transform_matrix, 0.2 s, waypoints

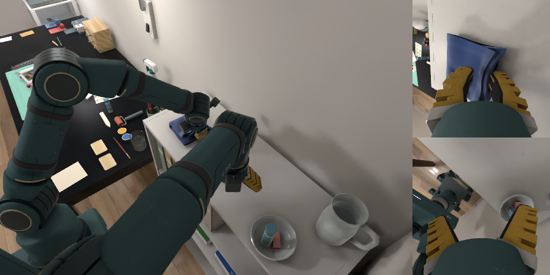R 485 -122 146, 0 0 -100, 80 -60 0, 87. L 589 183 41, 20 41 -89, 2 -91 -42, 30. Camera 250 -358 689, 39 55 -74, 80 -60 -2
right matrix: 0.601 0.800 -0.002 0.485 0.800 -0.601 0.000 -0.122 -0.002 -0.002 -1.000 0.146; gripper: 0.087
left matrix: 0.979 0.021 0.203 0.589 -0.066 -0.908 0.415 0.183 0.193 -0.419 -0.887 0.041; gripper: 0.030

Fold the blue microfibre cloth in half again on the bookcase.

left matrix: 0.979 0.019 0.202 0.589 -0.068 -0.908 0.414 0.180 0.192 -0.419 -0.887 0.047; gripper: 0.028
